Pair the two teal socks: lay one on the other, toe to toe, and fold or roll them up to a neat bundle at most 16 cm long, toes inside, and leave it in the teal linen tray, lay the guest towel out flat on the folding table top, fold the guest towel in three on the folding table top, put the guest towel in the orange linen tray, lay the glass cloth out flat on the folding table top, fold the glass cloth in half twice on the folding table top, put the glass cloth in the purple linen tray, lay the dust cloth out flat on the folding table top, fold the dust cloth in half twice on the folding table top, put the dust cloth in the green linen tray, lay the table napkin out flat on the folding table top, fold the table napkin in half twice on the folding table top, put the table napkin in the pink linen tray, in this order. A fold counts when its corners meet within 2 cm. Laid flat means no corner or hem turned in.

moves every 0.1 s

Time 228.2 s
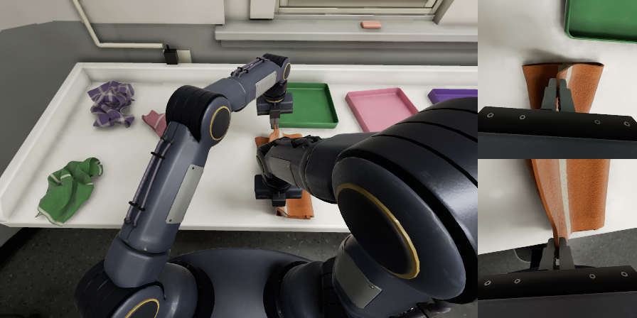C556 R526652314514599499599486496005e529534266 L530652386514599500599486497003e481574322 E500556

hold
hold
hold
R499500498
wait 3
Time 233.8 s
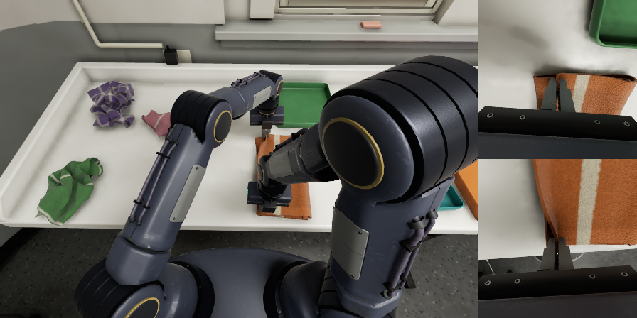C556 R518665315497600501600503496003e530536280 L524665387507600500600493496003e482579325 E500556

R509485499500500493500 L505483499500500499500
R510484499499500493500 L506483498500500498500
R512485499499500493500 L508484498500500497500
R512485498500500493500 L510484497500500497500
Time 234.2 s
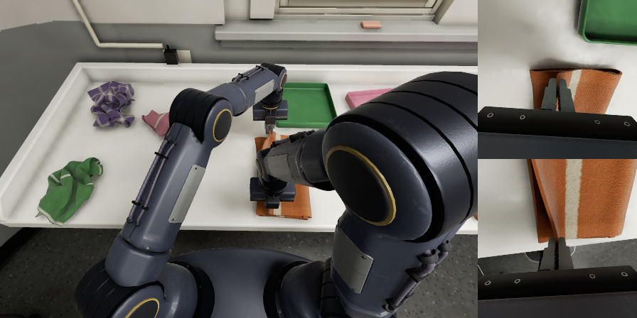C556 R522658315506600500600494496003e529535273 L527659387510600500599490496003e482577324 E500556

R512486498500500493500 L511485496500500497500
R510488498500500494500 L510487496500500497500
R507492498500500496500e495500492 L507491497
R504496498
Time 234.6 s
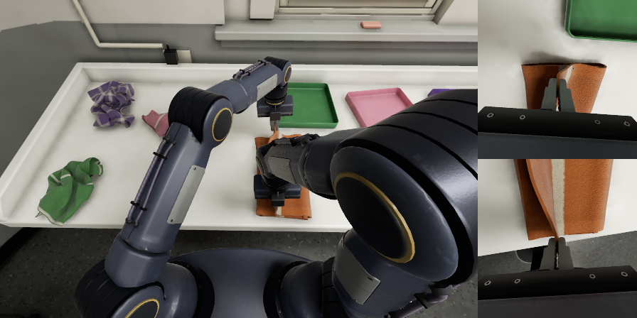C556 R526654315513599500599487496003e529534268 L531654386513599499599487496003e482575323 E500556

R501499499500500499500 L501498499500500499500
hold
hold
hold
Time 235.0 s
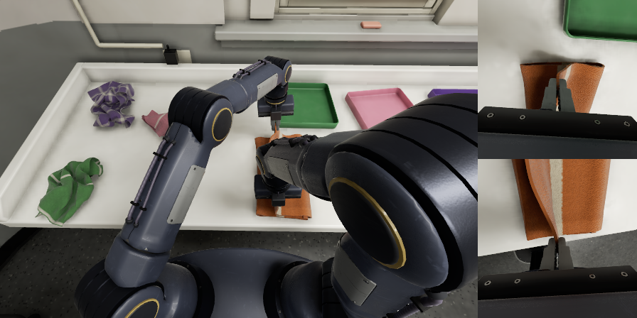C556 R526654315514599500599486496003e528534267 L531654386513599499599487496003e482575323 E500556

B500498500
B499490500
B499476500
B498461499
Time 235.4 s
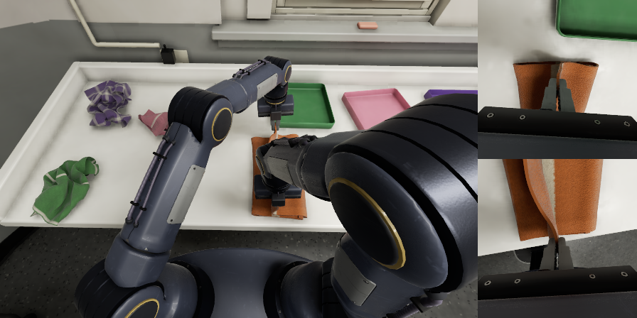C556 R527653315515599500599485496003e530534267 L532654386514599499599486496003e484575323 E500556

B498450499
B497442499
B497438499
B497436499
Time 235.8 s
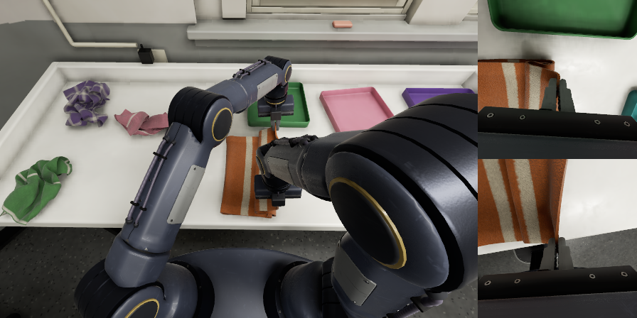C556 R526654315514599500599486496003e525534268 L531654386513599499599487496003e479575323 E500556

B497441499
R499499499 B497447499
B498457499
R497499499500500499500 B498468499
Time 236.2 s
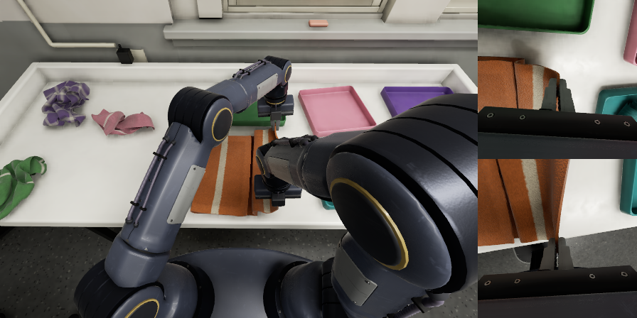C556 R526653315514599500599486496003e526534267 L531654386513599499599487496003e480575323 E500556

B499483500
hold
hold
hold
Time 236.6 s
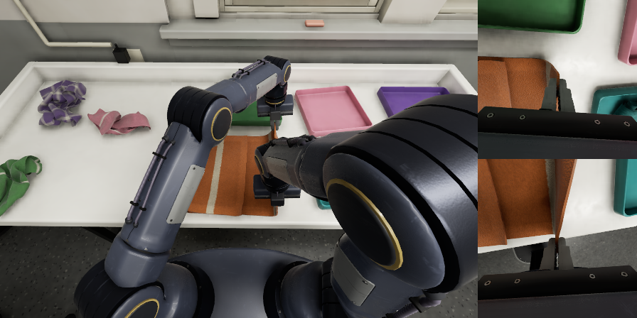C556 R526653315515599500599485496003e528534267 L531654386514599499599486496003e482575323 E500556

hold
hold
hold
hold
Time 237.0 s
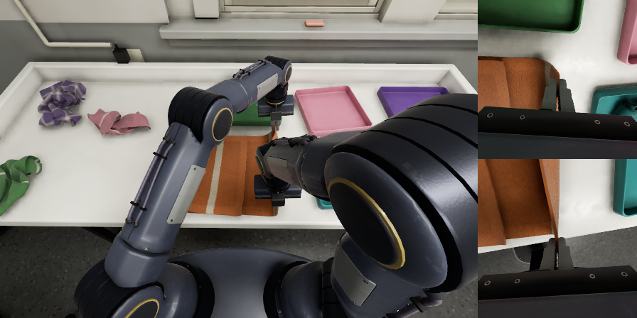C556 R526654315514599500599486496003e528534267 L531654386513599499599487496003e482575323 E500556

hold
hold
hold
hold
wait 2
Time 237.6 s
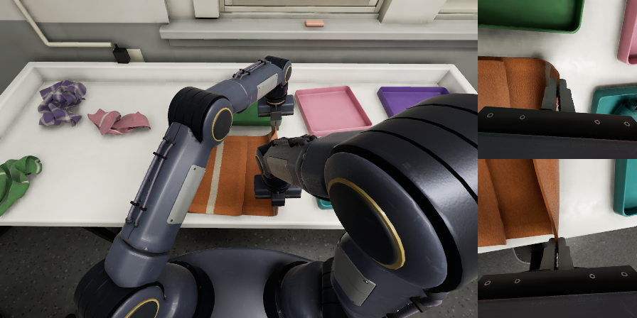C556 R526654315514599500599486496003e528534267 L531654386513599499599487496003e482575323 E500556

B500502500
B501511500
B502525500
B502540500
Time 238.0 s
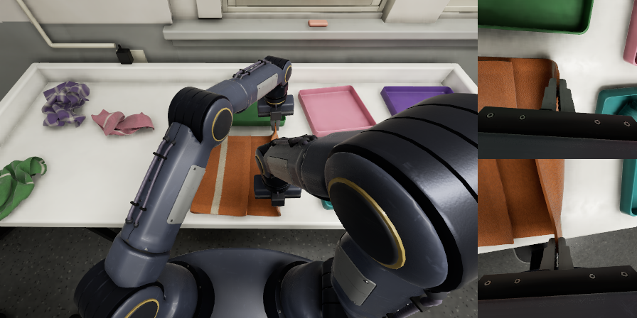C556 R526654315514599500599486496003e526534268 L530654386513599499599487496003e480575323 E500556

B503551501
B503558501
B504562501
B504561501
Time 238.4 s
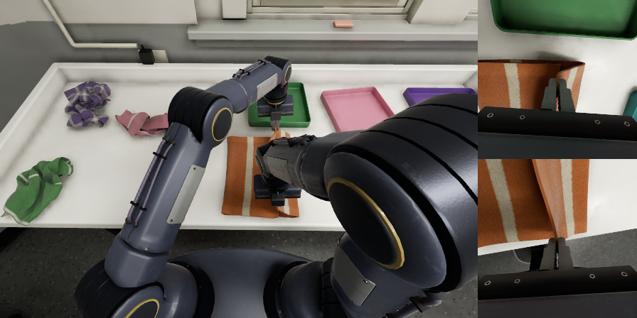C556 R526654315514599500599486496003e527534267 L531654386513599499599487496003e482575323 E500556

B503554501
B502546501
B502533500
B501517500
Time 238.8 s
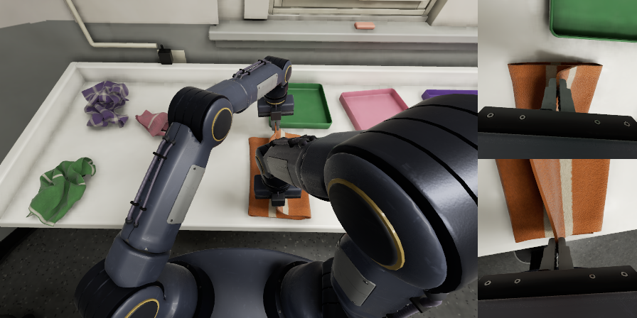C556 R527653315515599500599485496003e530534267 L532654386514599499599486496003e485575323 E500556

hold
hold
hold
hold
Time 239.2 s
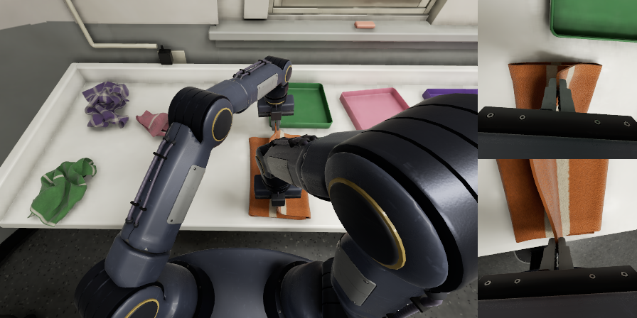C556 R526654315514599500599486496003e528534267 L531654386513599499599487496003e482575323 E500556

hold
R497502499500500498500 L498502499500500498500
R495505498500500496500 L496505498500500495500
R491508498500500493500 L492508498500500492500
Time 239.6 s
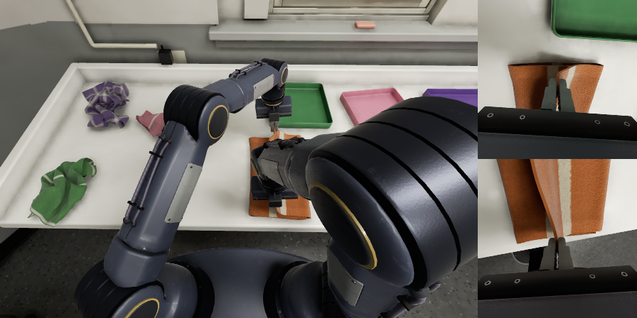C556 R525655315517599500598483496003e524535268 L530655386516599499599484496003e480574323 E500556

R489510499500500491500 L490509499500500491500
R489511499499500490500 L490510499499500490500
R490510498499500491500 L491510499499500490500
R491509499500500491500 L492509499500500489500
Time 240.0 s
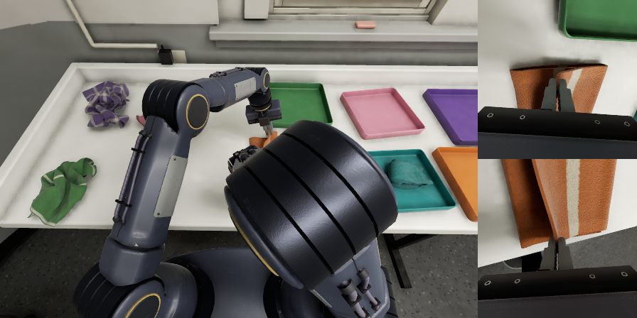C556 R521660315531595499595469496003e511541268 L526660386531595498595469496003e472572325 E500556

R491509499500500490500 L492508498500500489500
R491509499500500489500 L491507498500500489500
R491508499499500489500 L491507499500500489500
R491507499499500489500 L492507499499500489500
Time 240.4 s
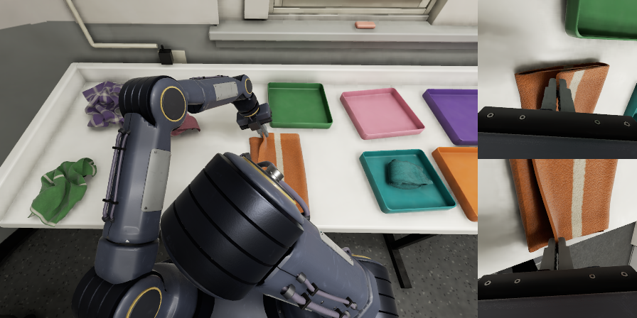C556 R518663315544590498590456496003e498549267 L523663386544590499590456497003e461573328 E500556

R491507499500500489500 L491507499499500489500
R490507499500500489500 L490506499500500489500
R490506499500500490500 L490505499500500489500
R492504499499500492500 L492504499500500491500
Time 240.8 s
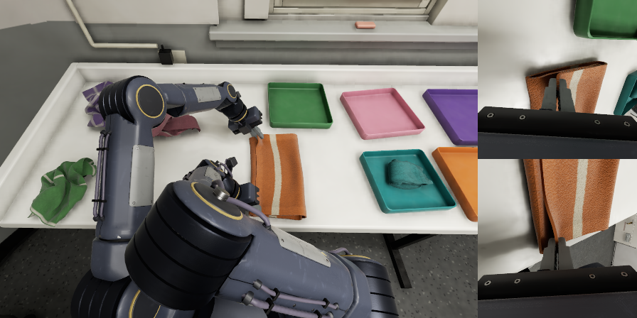C556 R513666315559581498581441497003e488558265 L519666386559581498581441497003e450576331 E500556

R495502498499500494500 L494503499499500494500
R498501498500500497500 L498500499500500497500
L500499499
hold
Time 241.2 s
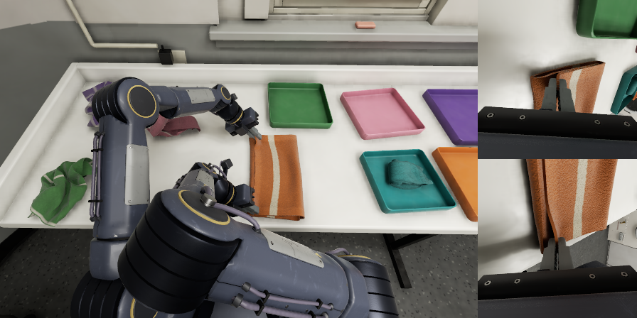C556 R512667314562579498579438497003e485561265 L518667385562579498579438497003e446578332 E500556

hold
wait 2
R501499500 L501500499
R502499500
hold
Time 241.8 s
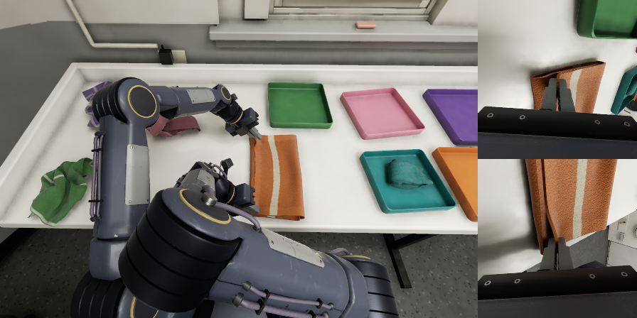C556 R512667315562579498579438497003e485561265 L518667385562579498579438497003e446578332 E500556

hold
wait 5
R503498499500500500515 L504498499500500500515
R506496499500500500521 L506496498500500500520
R505493499 L505493498
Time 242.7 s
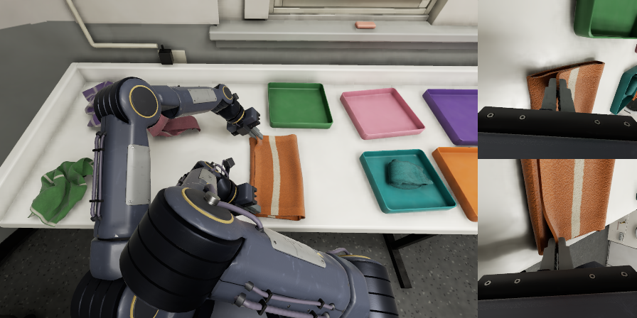C556 R514666315561579498579439497003e486560265 L519666385562579498579438497010e447577331 E500556

R501491499500500500522 L501491499500500500522
R496490499 L496489499
R492489500500500500509 L492489499
R490491500 L490491499
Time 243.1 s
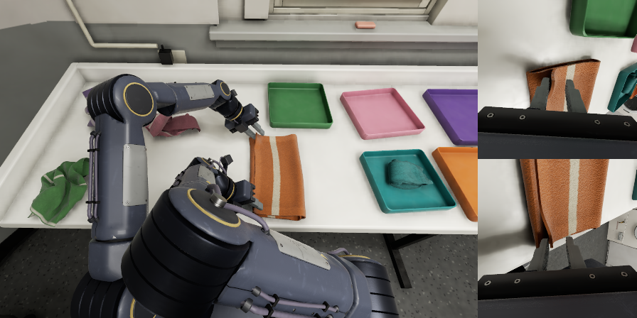C556 R511662315561579498579439497027e488558264 L517662385562579498579438497025e446575330 E500556

R491493500 L491493500500500500506
R497496498500500504500 L493495500500500505500
R503497497501500510497 L496496500500500509505
R507497496501500513507 L499496500501500512500
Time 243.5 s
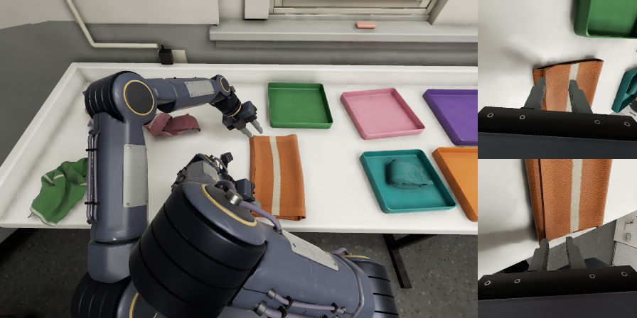C556 R511660314554584498584446497027e491555263 L514660386555583498583445497036e447572329 E500556

R508497496501500512505e521481500 L498497501501500512505
R507497496501500512500e522482501 L497496501501500513500
R506498496501500512500e524482502 L496497500500500513505
R506497496500500512500e526482504 L498497500500500512500
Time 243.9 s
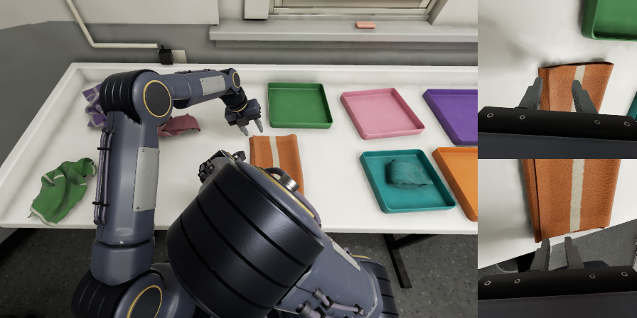C556 R513659313539592499592461496022e501547263 L513659386539592498592460497046e456569326 E500556

R506497497500500511500 L497498500500500511500
R504498498500500507500 L498497500501500507500
R502499498500500503500
hold
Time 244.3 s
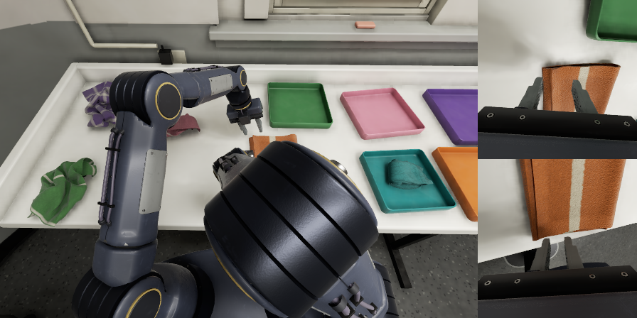C556 R514659313531595499595469496022e508542265 L512659386532595499595468497046e461568325 E500556

hold
R500500499500500500503
R500500499500500500503
R500499499500500500503
R500499499500500500497
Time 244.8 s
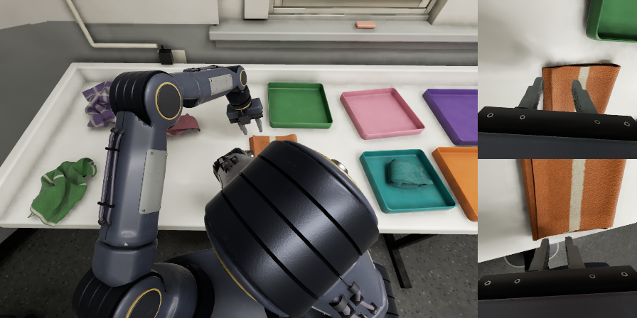C556 R514659312531595499595469496025e508542265 L512659386532595499595468497046e461568325 E500556

hold
R501500499501500500493
R507500498501500502500
R514500496500500504495
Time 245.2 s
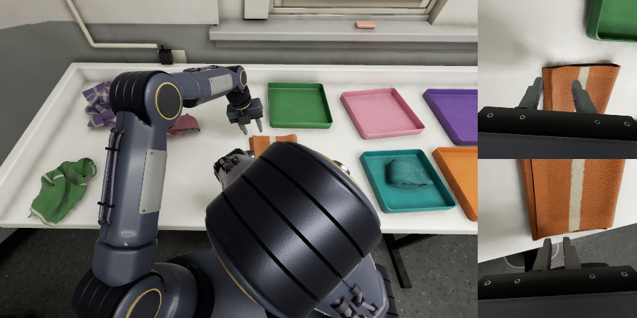C556 R515659312530595499595470496018e509542265 L512659386532595499595468497046e461568325 E500556

R522501494500500506500
R527502493501500507496
R530502492501500508500
R530502493500500508500
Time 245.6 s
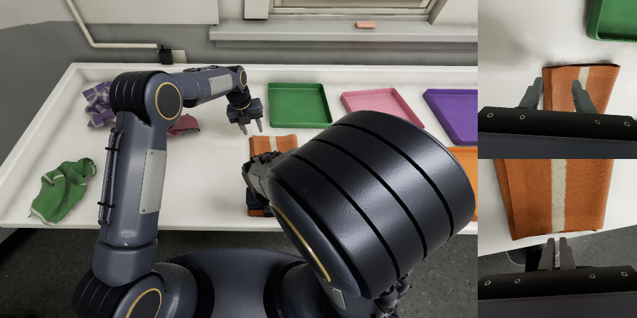C556 R526659310520598500598480496007e520536267 L512659386532595499595468497046e461568325 E500556

R529501493500501508500
R528501493501500508497
R522501494501500506500
R515501495500500504500
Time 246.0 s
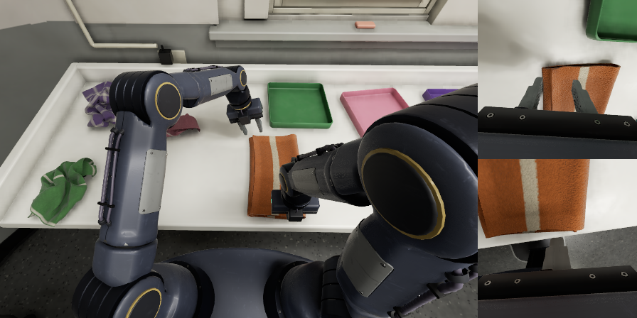C556 R537660308509600500600491496000e535533271 L512659386532595499595468497046e460568325 E500556

R507500497500500502500
hold
hold
hold
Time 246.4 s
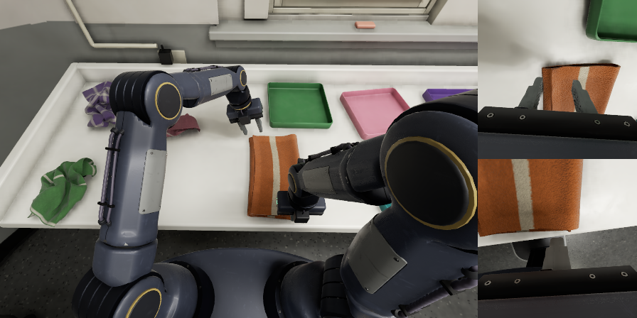C556 R539660307507600500600493496000e539532271 L512659386532595499595468497046e460568325 E500556

hold
hold
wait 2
R501506500501500504500 L502501498500500506496
R502512501501500507500 L505502498501500511500
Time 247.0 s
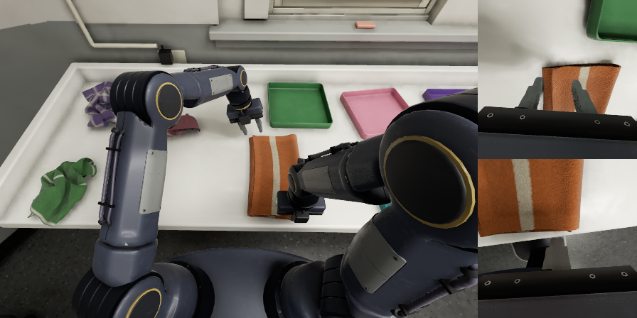C556 R539661307505600500600495496000e540533272 L512659386529596499596471497046e462568325 E500556

R503515501500500506500 L508503497501500515500
R502513500 L507503497501500517500
R501509498 L507502496501500516500
R502506498 L506501497501503514500
